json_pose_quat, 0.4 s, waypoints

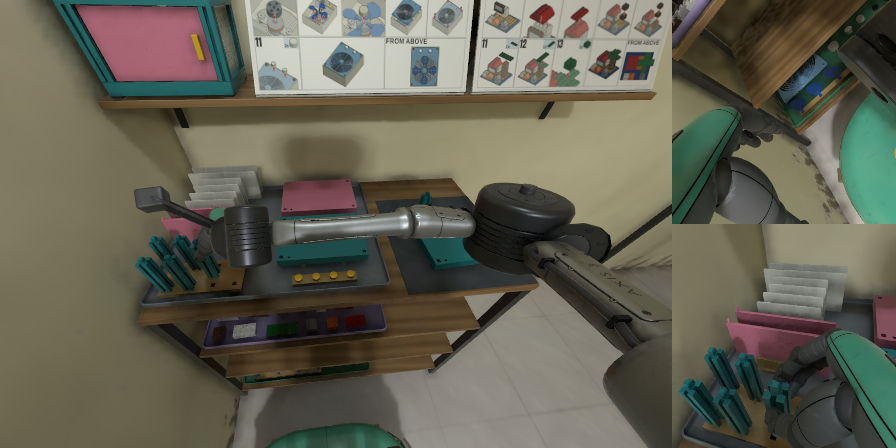R 453 207 937, 1 65 -76, 100 -2 0, 15, tips 15 31 124, 23 61 125, 6 61 125, -10 43 56, -22 41 51. L 68 249 468, 4 6 -100, -99 10 -3, 96, tips 15 12 123, 21 -106 124, 4 -106 125, -13 -107 122, -28 -104 102. Base. Head -6 36. Camera 150 -9 1279, 71 -9 -70, -10 -99 2
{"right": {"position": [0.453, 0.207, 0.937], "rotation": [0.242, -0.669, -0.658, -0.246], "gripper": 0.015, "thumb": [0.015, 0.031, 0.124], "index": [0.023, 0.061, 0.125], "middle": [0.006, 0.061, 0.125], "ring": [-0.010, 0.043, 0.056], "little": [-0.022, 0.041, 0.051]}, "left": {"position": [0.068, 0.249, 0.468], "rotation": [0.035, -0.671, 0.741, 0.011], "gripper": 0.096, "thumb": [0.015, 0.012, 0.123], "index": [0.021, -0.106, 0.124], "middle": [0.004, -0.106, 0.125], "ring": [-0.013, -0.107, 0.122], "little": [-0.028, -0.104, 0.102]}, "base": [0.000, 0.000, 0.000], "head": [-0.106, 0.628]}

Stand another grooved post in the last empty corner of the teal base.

{"right": {"position": [0.476, 0.065, 0.968], "rotation": [0.201, -0.764, -0.547, -0.278], "gripper": 0.000, "thumb": [0.016, 0.046, 0.119], "index": [0.022, 0.053, 0.122], "middle": [0.006, 0.055, 0.122], "ring": [-0.011, 0.043, 0.056], "little": [-0.021, 0.041, 0.052]}}
